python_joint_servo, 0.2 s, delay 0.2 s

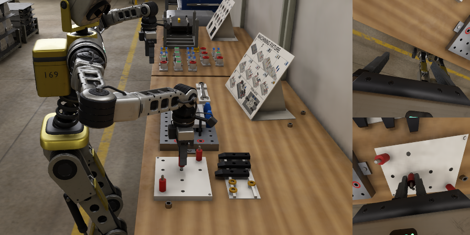R joints 74 90 -83 124 85 -83 39, 318 -378 55, 0 0 -100, -9 -100 0, 19. L joints 89 80 -71 126 101 -105 47, 322 321 182, 0 0 -100, 0 -100 0, 110. Torso joints 431. Base. Camera 58 -1453 690, 20 89 -41, 98 -21 2
right.servo_j([1.295, 1.573, -1.448, 2.156, 1.487, -1.441, 0.680])
right.gripper.move(0.019)
left.servo_j([1.559, 1.395, -1.231, 2.197, 1.767, -1.838, 0.828])
left.gripper.move(0.110)
torso.move(0.431)
base.move(0.000, 0.000, 0.000)

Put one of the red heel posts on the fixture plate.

right.servo_j([1.370, 1.461, -1.371, 2.225, 1.555, -1.584, 0.853])
right.gripper.move(0.000)
left.servo_j([1.555, 1.397, -1.234, 2.199, 1.762, -1.832, 0.827])
torso.move(0.433)
